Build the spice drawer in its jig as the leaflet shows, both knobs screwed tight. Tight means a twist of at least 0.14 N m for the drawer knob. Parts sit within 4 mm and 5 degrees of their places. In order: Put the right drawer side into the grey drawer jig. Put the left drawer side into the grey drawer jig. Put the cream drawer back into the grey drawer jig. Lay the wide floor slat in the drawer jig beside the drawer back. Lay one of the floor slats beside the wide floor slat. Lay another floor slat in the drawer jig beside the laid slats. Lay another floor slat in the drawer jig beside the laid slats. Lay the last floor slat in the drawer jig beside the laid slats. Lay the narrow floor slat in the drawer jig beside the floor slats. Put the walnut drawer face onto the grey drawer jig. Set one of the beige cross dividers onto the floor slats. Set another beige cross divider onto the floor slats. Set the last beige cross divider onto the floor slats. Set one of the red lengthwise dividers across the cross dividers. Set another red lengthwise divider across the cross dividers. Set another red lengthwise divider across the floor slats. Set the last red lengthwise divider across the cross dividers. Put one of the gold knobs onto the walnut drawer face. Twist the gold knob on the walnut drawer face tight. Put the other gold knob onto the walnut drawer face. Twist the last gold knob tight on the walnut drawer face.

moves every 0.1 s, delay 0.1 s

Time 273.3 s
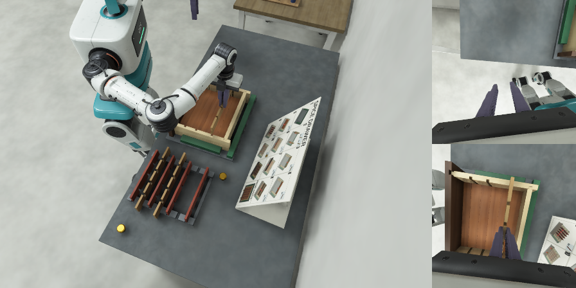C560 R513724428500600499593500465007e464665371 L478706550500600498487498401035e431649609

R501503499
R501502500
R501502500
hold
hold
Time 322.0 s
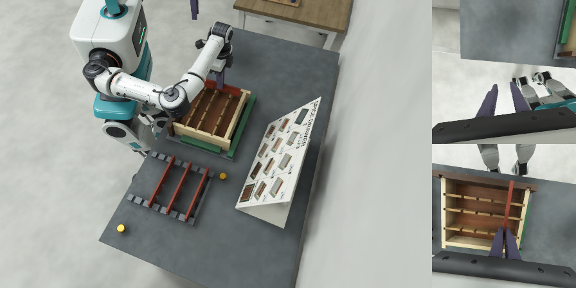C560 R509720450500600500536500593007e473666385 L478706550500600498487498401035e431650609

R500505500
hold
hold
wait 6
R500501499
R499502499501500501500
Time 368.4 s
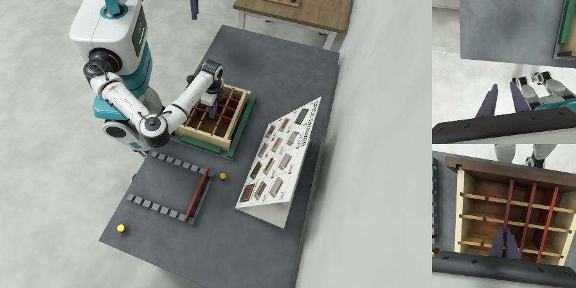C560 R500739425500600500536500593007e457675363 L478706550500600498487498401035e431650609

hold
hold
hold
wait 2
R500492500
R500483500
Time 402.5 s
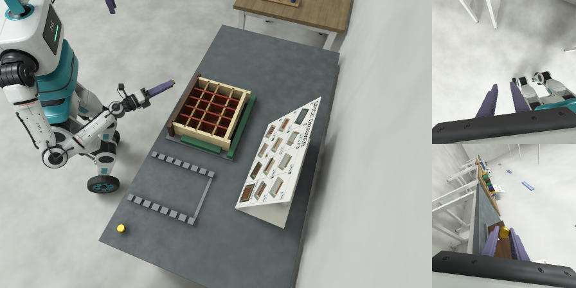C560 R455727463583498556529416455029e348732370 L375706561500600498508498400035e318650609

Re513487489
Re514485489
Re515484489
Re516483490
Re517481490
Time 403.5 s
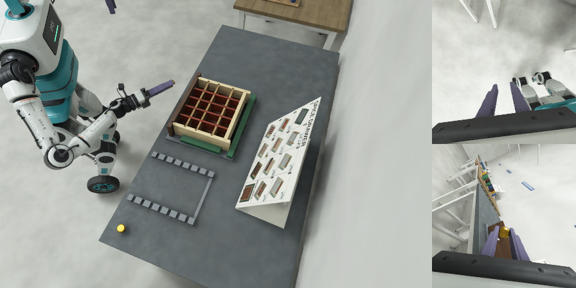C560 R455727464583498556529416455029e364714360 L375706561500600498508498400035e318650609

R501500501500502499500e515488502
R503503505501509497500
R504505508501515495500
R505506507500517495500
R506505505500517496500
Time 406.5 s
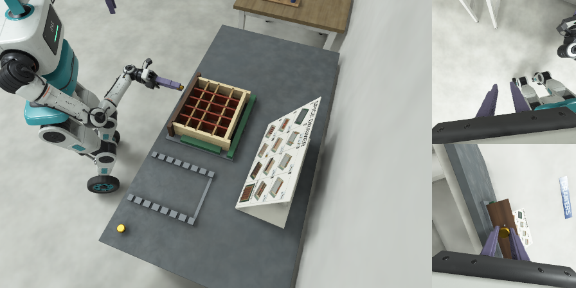C560 R464738466594500465485410460029e373737419 L375706561500600498508498400035e318650609

R509499497
R508499497
R506499497
R504500498
hold
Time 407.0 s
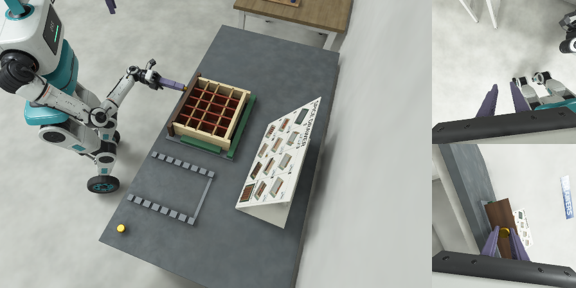C560 R469738464594500465485410460029e375735419 L375706561500600498508498400035e318650609

hold
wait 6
R501499500
hold
R502499500
hold
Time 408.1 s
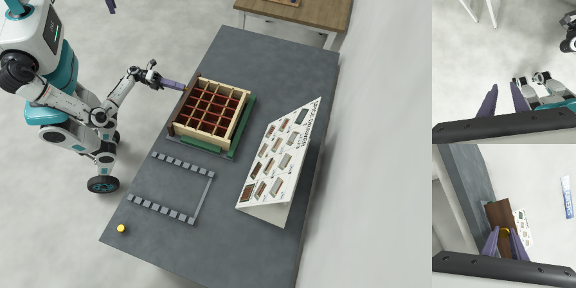C560 R470738464594500465485410460029e375735419 L375706561500600498508498400035e318650609

R502500500
hold
R501500500
R501500500
hold
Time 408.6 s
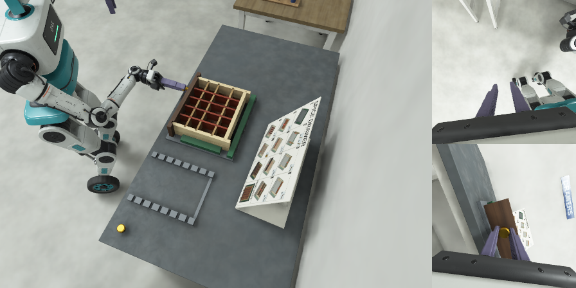C560 R470738464594500465485410460029e376735419 L375706561500600498508498400035e318650609

R501500499
hold
R502500499
hold
R501500500
hold
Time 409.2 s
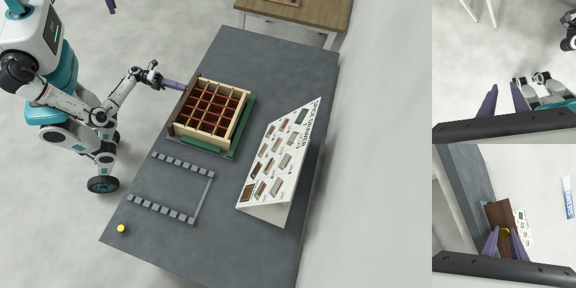C560 R471738464594500465485410460029e376735419 L375706561500600498508498400035e318650609

hold
hold
R501500500
hold
hold
R501499499
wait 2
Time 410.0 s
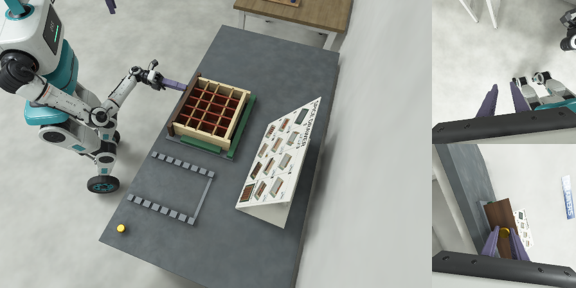C560 R472738464594500465485410460029e376735419 L375706561500600498508498400035e318650609

R500500500
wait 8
R501500500
R501500499
R501500499
hold
hold
hold
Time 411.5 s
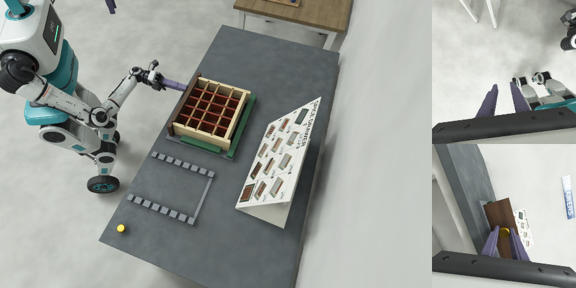C560 R472738463594500465485410460029e376735419 L375706561500600498508498400035e318650609

R501500499
hold
R501500499
hold
hold
R501500500
hold
R501500500
hold
R502500500
hold
R500500500
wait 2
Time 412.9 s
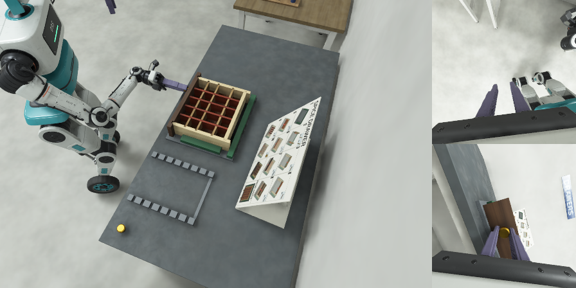C560 R473738463594500465485410460029e376735419 L375706561500600498508498400035e318650609

hold
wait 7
R501500500506500498500
R501500500522500492500
R502500500536500486500
R502500500542500484500
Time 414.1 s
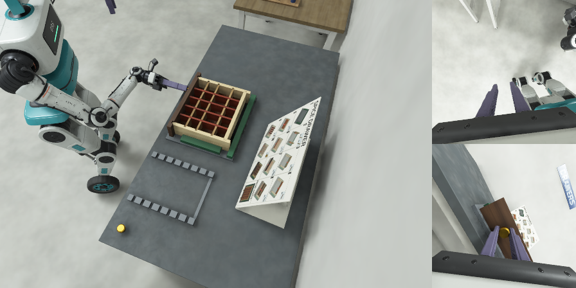C560 R473738463594500465478422441029e376735419 L375706561500600498508498400035e318650609

R502500500544500484500
R502500500544500484500
R502500500543500484500
R502500500543500484500
R502499499544500484500
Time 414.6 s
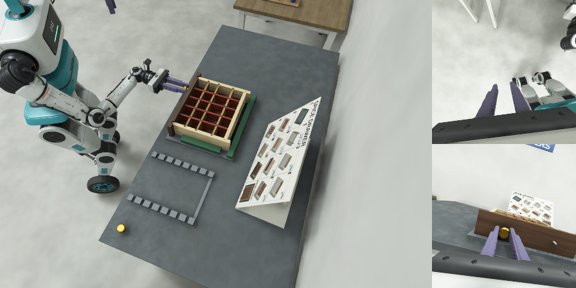C560 R472738462594500465465497406029e371738422 L375706561500600498508498400035e318650609

R502499499544500483500
R502499499543500483500
R502499499543500484500
R501500499543500483500
R502500499544500483500
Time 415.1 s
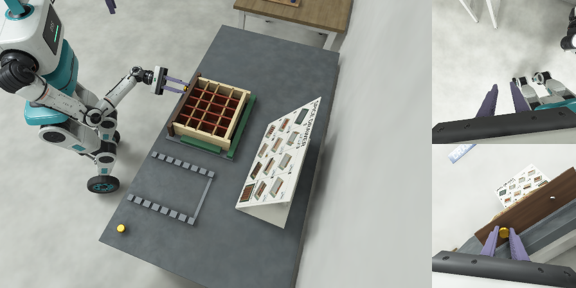C560 R472739462594500465477575438029e366740425 L375706561500600498508498400035e318650609

R502500499544500484500
R502500499543500484500
R501500499543500484500
R501500499543500484500
R502500499543500484500
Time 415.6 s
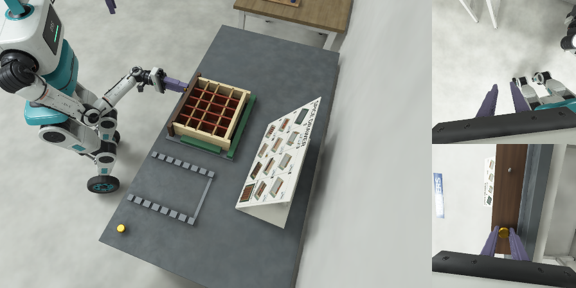C560 R472740462594500465505599514029e363742427 L375706561500600498508498400035e318650609

R502500499544500483500
R502500499544500483500
R501500499543500484500
R501500499543500484500
R502500499543500484500
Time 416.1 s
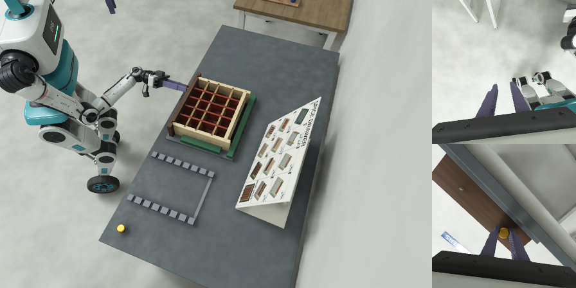C560 R473740463594500465530552580029e360743430 L375706561500600498508498400035e318650609

R502500499543500484500
R502500499543500484500
R501500499544500484500
R501500500544500483500
R502500500543500483500
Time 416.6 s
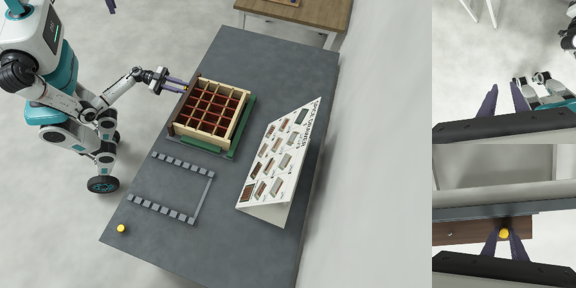C560 R473740464594500465533468589029e357743432 L375706561500600498508498400035e318650609

R502500500543499484500
R502500500543500484500
R502500500543500484500
R501500500538500485500
R501500500522500492500
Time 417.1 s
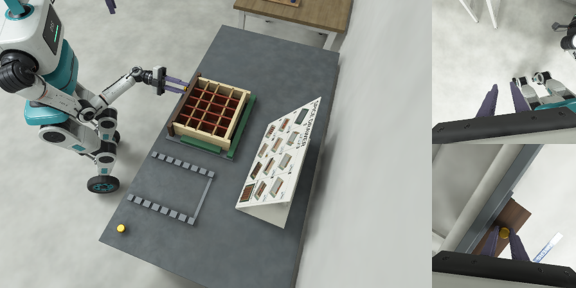C560 R473739464594500465513407535029e356743434 L375706561500600498508498400035e318650609

hold
R501500500501500499500
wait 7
R501500500500500500507
hold
hold
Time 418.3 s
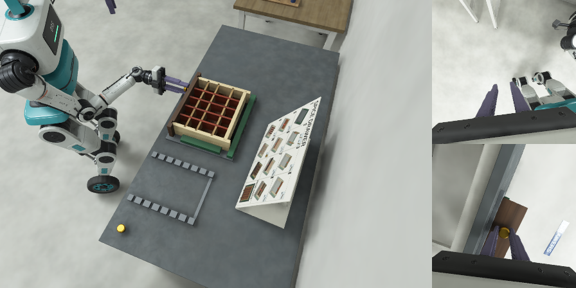C560 R473738464594500465508403523029e355744434 L375706561500600498508498400035e318650609

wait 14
R500500500500500500516
hold
hold
hold
hold
hold
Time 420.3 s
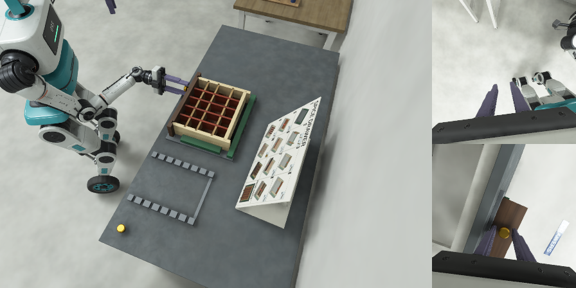C560 R473738464594500465508403523045e355744434 L375706561500600498508498400035e318650609

hold
hold
hold
hold
hold
hold
hold
hold
hold
hold
hold
hold
hold
hold
R500501499
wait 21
Re506499494
Re516497485
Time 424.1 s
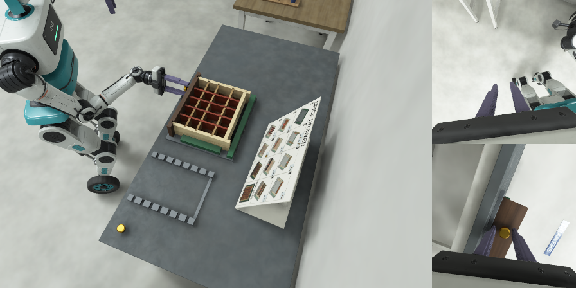C560 R473739464594500465508403523045e355744434 L375706561500600498508498400035e318650609

Re523495479
Re526492478
Re527490480
Re526487482
Re526485485
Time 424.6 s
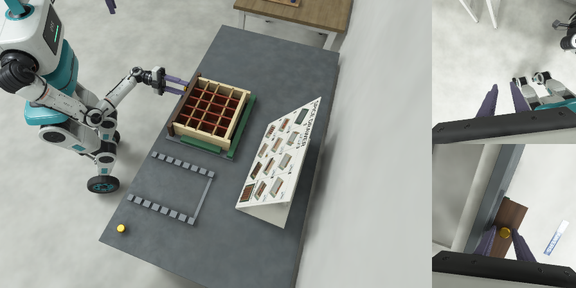C560 R473739464594499465508403523045e367740424 L375706561500600498508498400035e318650609

Re526483487
Re526482489
Re525481491
Re523481493
hold
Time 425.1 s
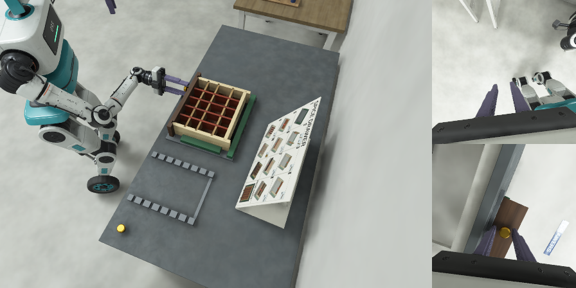C560 R473739464594499465508403523045e381731417 L375706561500600498508498400035e318650609

hold
hold
hold
R500500501491500503500
R500499501480500508500
R500499501473500511500
